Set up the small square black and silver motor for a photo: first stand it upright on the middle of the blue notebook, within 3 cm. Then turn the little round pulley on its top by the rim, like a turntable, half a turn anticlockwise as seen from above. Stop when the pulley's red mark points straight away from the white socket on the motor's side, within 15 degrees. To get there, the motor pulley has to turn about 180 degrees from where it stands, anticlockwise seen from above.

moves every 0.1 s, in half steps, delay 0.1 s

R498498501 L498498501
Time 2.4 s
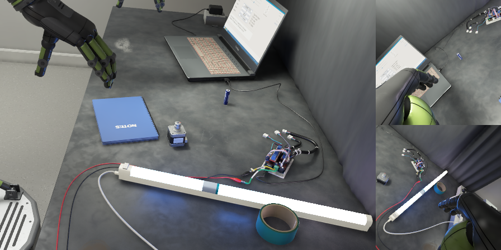C534 R460586405500600500600500504096t515488623i521606624m504606625r487607622l472604602e399593369 L477597538500600500400500496096t515512623i521394624m504394625r487393622l472396602e406588584

hold
Ri501500500r500489501l500498501
Ri502500500m501500500r500458494l502476507
Ri502500500m502500500r502437467l506446496
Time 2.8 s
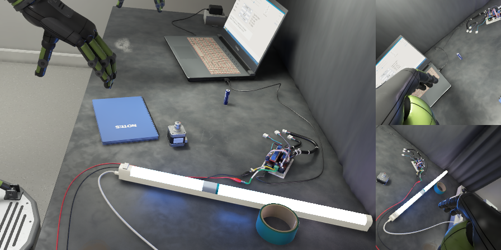C534 R460586405500600500600500504096t515488623i521606624m504606625r487604622l472604603e399593369 L477597538500600500400500496096t515512623i521394624m504394625r487393622l472396602e406588584

Rr503449447l507439468
Rr502476456l505461455
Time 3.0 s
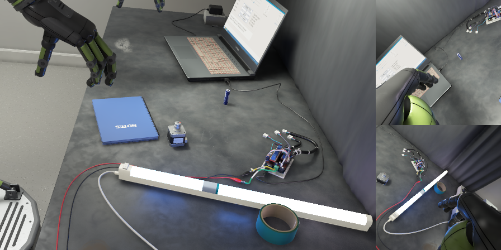C534 R460586405500600500600500504096t515488623i523605624m505606625r488563614l474577609e399593369 L477597538500600500400500496096t515512623i521394624m504394625r487393622l472396602e406588584

Rl501489465
Rr500500496l500501484
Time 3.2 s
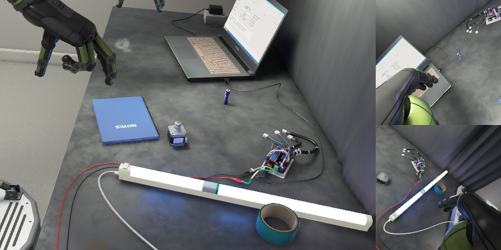C534 R460586405500600500600500504096t515488623i523606624m506606625r490540574l479538577e399593369 L477597538500600500400500496096t515512623i521394624m504394625r487393622l472396602e406588584

Rr500500498l500501494
R507502515500498500500r500501496l501500497e505494503
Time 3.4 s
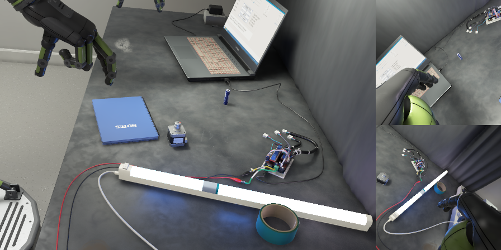C534 R460586405500600500600500504096t515488623i523606624m506606625r490539570l478539563e399593369 L477597538500600500400500496096t515512623i521394624m504394625r487393622l472396602e406588584

R524512535500496500500t500501500i501498501m500499500e510486505
R540522552500496500500t500503501i500495501m500498500l500500499e516480510
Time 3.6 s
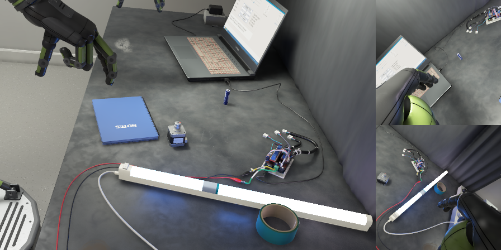C534 R461586406500600500600500505096t515488623i523606624m506606625r490539568l478539561e399593369 L477597538500600500400500496096t515512623i521394624m504394625r487393622l472396602e406588584

R554530565499494498500t500512503i500491503m500494501r500500497l500500498e529486524
R560534569499492498500t500503501i500499500m500497500r500500499l500500499e538502540
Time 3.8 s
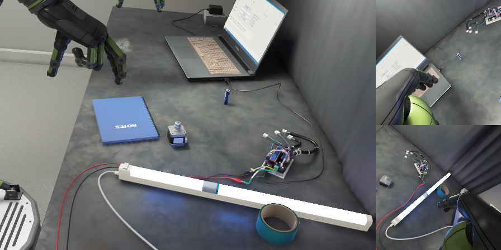C534 R465589411499600500600501506096t515489623i524603625m506605625r490540566l479539560e401590370 L477597538500600500400500496096t515512623i521394624m504394625r487393622l472396602e407588584

R559540574500492500500i500501500m500499500e544514551
R557540574502492499500t500501500m500500499
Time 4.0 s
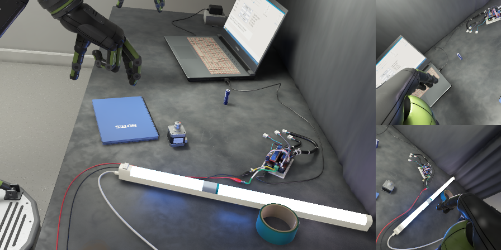C534 R472593419500600499600500509090t515495625i523600626m506602626r490540565l478539559e405590374 L477597538500600500400500496096t515512623i521394624m504394625r487393622l472396602e406588584

R557542574501492497500t500515503i500496501m500493501r500501499l501500499
R556542572499494498500t500502500i500499499m500497500r500500501l500500501
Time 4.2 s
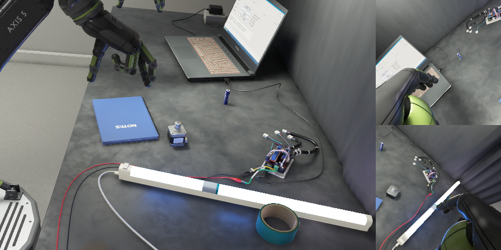C534 R479598427499600500599501512093t515493625i523600626m506602625r490540565l478539559e409592380 L477598538500600500400500496096t515512623i521394624m504394625r487393622l472396602e406588584

R558548570499494498500t500499499m501497500r500500501
R557552568499492498500t500495498i500500499m501497500l500500501
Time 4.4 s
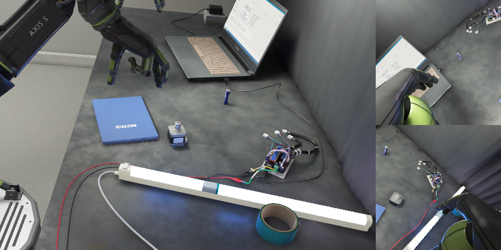C534 R485602434499600500599501515081t515502627i523597627m506598626r490540565l479539559e414593387 L477597538500600500400500496096t515512623i521394624m504394625r487393622l472396602e407588584

R557558566499492498500t500500499i500497500m500497500
R553562563501492497500t500507501i500495501m500496500r500500499l501500499
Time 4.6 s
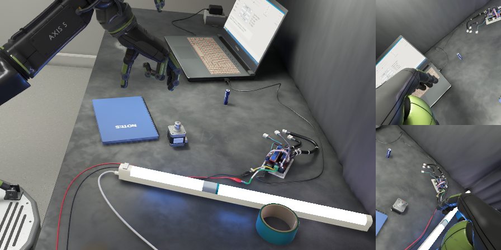C534 R492608442499600499598501518086t515497625i523598625m507597626r490540566l478539560e417595393 L477597538500600500400500496096t515512623i521394624m504394625r487393622l472396602e406588584

R552564557501492497500t501519501i500490501m500491499r500500497l501500497
R548566552499492498500t500503500i500497500m500496500r500501500l501500500
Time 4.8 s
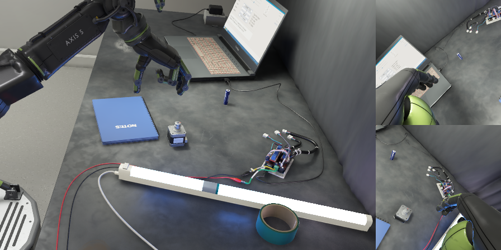C534 R498615449499600500598501521081t515499625i523595626m506595626r490540566l479539559e420596400 L477597538500600500400500496096t515512623i521394624m504394625r487393622l472396602e406588584

R542566552499494498500i500500499r500500501l500500501
R533564544501494497500t500494499i500504499m499500500
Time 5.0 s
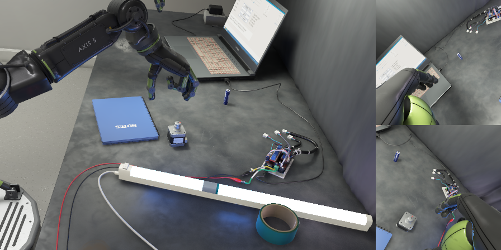C534 R504622454499600499597501524065t516510626i523590627m506589625r490540564l479539558e421598406 L477597538500600500400500496096t515512623i521394624m504394625r487393622l472396602e406588584

R524562535t500506500i500499500m500494499r500500499l500500499
R515554522t500502500i500496500m500497500r500500501l500500501
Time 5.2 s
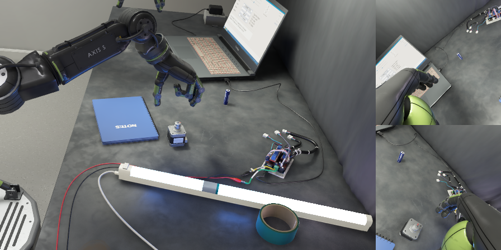C534 R508629460500600499597501526073t515504625i523592626m506590626r490540566l479539559e422599412 L477597538500600500400500496096t515512623i521394624m504394625r487393622l472396602e406588584

R509540516t500501499i500496500r500500501
R505526509r500500501l500500501
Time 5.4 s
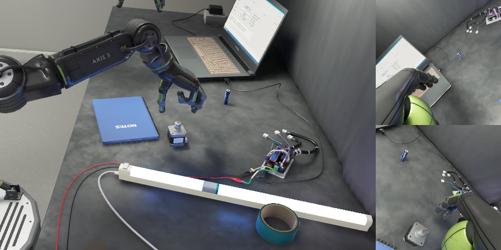C534 R510635462500600500596500526066t515508625i523591626m506586625r490540565l479539559e423601416 L477597538500600500400500496096t515512623i521394624m504394625r487393622l472396602e406588584

Rt500505500i500498500m500496500r500500499l500500499
Rt501517499i500492500m500491499r500500497l501500497
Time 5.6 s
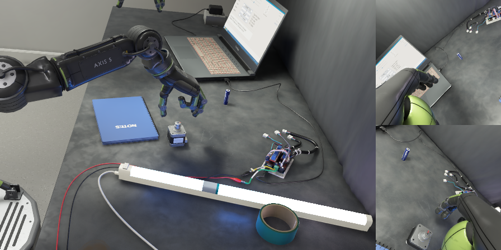C534 R511638464500600500596500526067t515506624i523589626m506587625r490540567l479539560e423602418 L477597538500600500400500496096t515512623i521394624m504394625r487393622l472396602e406588584

Rt500499500i500499500m500501500r500500499l501500500
Rr500500501l500500501
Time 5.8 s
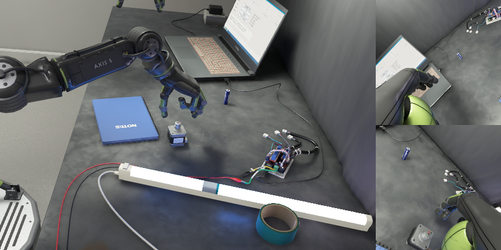C534 R511639464500600500596500526058t515512625i523586626m506583625r490540565l479539559e423602418 L477597538500600500400500496096t515512623i521394624m504394625r487393622l472396602e406588584

hold
hold
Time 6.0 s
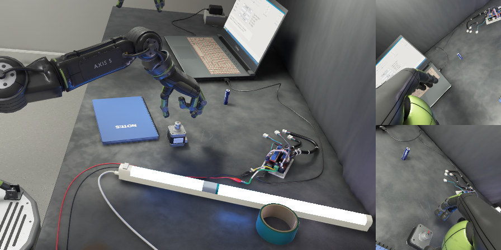C534 R511639464500600500596500526060t515510624i523586626m506586625r490540565l479539559e423602418 L477597538500600500400500496096t515512623i521394624m504394625r487393622l472396602e406588584

R496496499
R496494499
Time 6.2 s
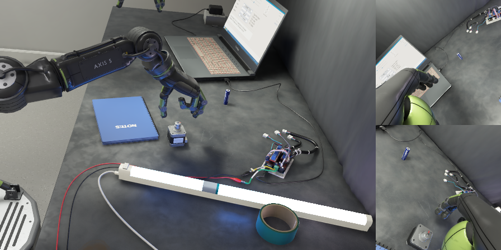C534 R511639464500600500596500526066t515507624i523587626m506587625r490540566l478539560e423602418 L477597538500600500400500496096t515512623i521394624m504394625r487393622l472396602e406588584

hold
hold
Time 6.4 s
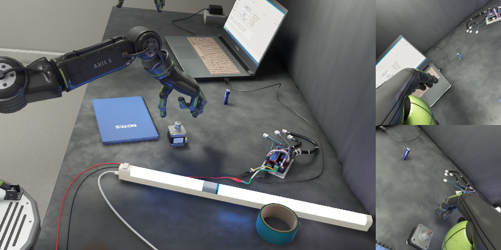C534 R510638464500600500596500526066t515506624i523587626m506587625r490540566l478539560e422602417 L477597538500600500400500496096t515512623i521394624m504394625r487393622l472396602e406588584

hold
R497516497500498500500
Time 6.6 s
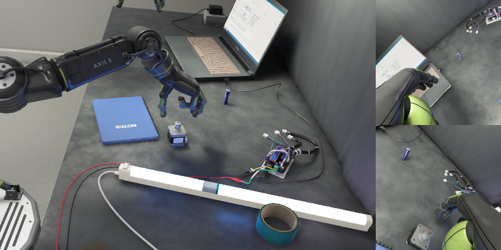C534 R510638464500600500596500526066t515506624i523587626m506587625r490540566l478539560e423602417 L477597538500600500400500496096t515512623i521394624m504394625r487393622l472396602e406588584

R499534496
R499544498
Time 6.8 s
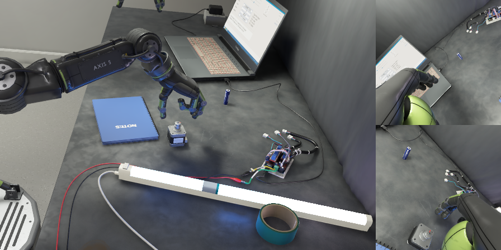C534 R510641464500600500596500527066t515506624i523587626m506587625r490540566l478539560e422603417 L477597538500600500400500496096t515512623i521394624m504394625r487393622l472396602e406588584

R498544501
R497542499500498500500
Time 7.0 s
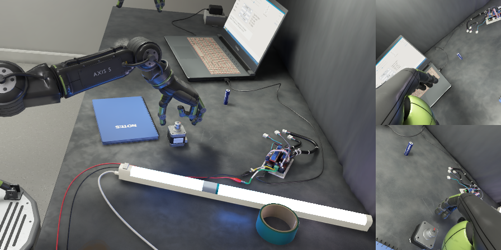C534 R511646464500600500596500527066t515506624i523587626m506587625r490540566l478539560e422605418 L477597538500600500400500496096t515512623i521394624m504394625r487393622l472396602e406588584

R497534499t500503500i500497500m500497500e497506505
R497526499t500508500i500498500r500500499l501500499
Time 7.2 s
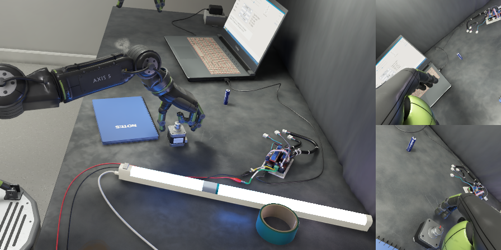C534 R511650463500600500596500528066t515506624i523587626m506587625r490540566l478539560e421607419 L477597538500600500400500496096t515512623i521394624m504394625r487393622l472396602e406588584

R497516499t500503500i500498500r500501500l501500500
R497510499t500508500i500497500m500496500r500500499l500500499
